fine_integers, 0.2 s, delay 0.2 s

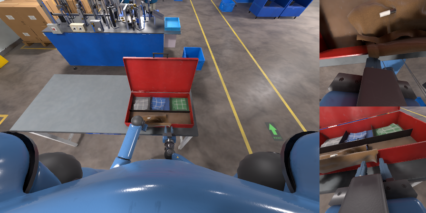R 405 -72 846, 93 -3 -37, -3 -100 0, 38. L 404 139 834, 13 0 -99, -33 -94 -5, 2. Base. Head 0 58. Camera 99 0 1671, 53 0 -85, 0 -100 0
40482,-7208,84603,25887,-433,17549,3823,40374,13907,83404,-30647,5330,-2053,221,0,0,0,-11,10128

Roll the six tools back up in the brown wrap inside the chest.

41230,-7222,84628,25884,-435,17551,3823,40371,13910,83401,-30645,5327,-2063,18,10,-1,-2,-1,10127
